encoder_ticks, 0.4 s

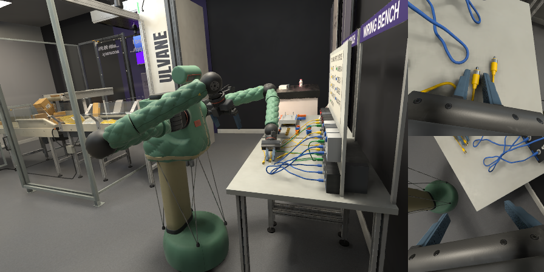R joints 92 91 -66 124 120 -91 -34, 523 -460 1163, 12 40 -91, 96 -30 0, 110. L joints 103 35 -121 121 89 -16 -3, 633 -71 867, 7 -74 -67, -100 -9 0, 24. Torso joints 597. Base. Camera 869 -1405 1374, -43 87 -24, 90 42 -10
3100,3081,1298,3460,3413,1012,1665,110,3216,2447,670,3422,3055,1863,2018,24,597,0,0,2048

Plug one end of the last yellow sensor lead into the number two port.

3100,3081,1298,3460,3412,1012,1666,110,3216,2448,670,3422,3059,1862,2014,1,597,0,0,2048
